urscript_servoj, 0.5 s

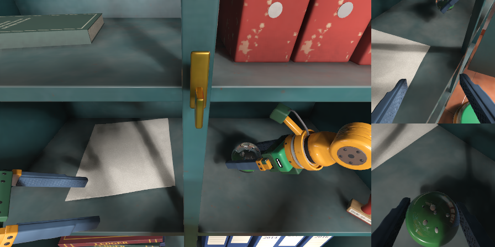R joints 118 65 -115 113 -83 40 4, 457 -137 52, 54 47 -69, 67 -74 2, 69. L joints 131 102 -101 132 -56 70 -19, 308 170 106, 40 -65 -64, -82 -56 5, 80. Torso joints 619. Head 0 38. Camera 140 0 401, 79 0 -61, 0 -100 0
servoj([2.0614, 1.1305, -2.0113, 1.9648, -1.4539, 0.7000, 0.0778]) # right
rq_move(34) # right
servoj([2.2802, 1.7817, -1.7575, 2.3044, -0.9823, 1.2289, -0.3280]) # left
rq_move(0) # left
set_torso([0.619])
set_head([0.0015, 0.6583])

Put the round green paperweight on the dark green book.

servoj([1.9719, 0.8584, -1.9653, 1.9598, -1.4913, 0.5869, 0.1541]) # right
rq_move(65) # right
servoj([2.1490, 1.3989, -1.8803, 2.2419, -1.1624, 0.8978, -0.2031]) # left
